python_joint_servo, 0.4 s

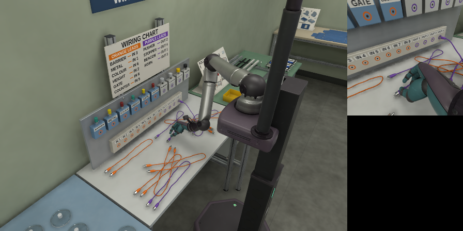R joints 30 93 21 111 -16 -71 27, 489 46 48, 47 55 -69, 77 -64 2, 4, tips 16 34 123, 16 62 125, 7 43 71, -10 41 63, -21 39 57. Torso joints 932. Base. Camera -253 1022 1055, 49 -66 -58, -80 -59 0
arm.servo_j([0.529, 1.630, 0.368, 1.938, -0.276, -1.233, 0.463])
arm.gripper.move(0.004)
arm.move_thumb(0.016, 0.034, 0.123)
arm.move_index(0.016, 0.062, 0.125)
arm.move_middle(0.007, 0.043, 0.071)
arm.move_ring(-0.010, 0.041, 0.063)
arm.move_little(-0.021, 0.039, 0.057)
torso.move(0.932)
base.move(0.000, 0.000, 0.000)

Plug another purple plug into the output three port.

arm.servo_j([0.544, 1.586, 0.370, 1.990, -0.273, -1.237, 0.461])
arm.gripper.move(0.011)
arm.move_thumb(0.015, 0.028, 0.125)
arm.move_index(0.015, 0.065, 0.126)
arm.move_middle(0.007, 0.043, 0.074)
arm.move_ring(-0.010, 0.041, 0.066)
arm.move_little(-0.021, 0.039, 0.059)
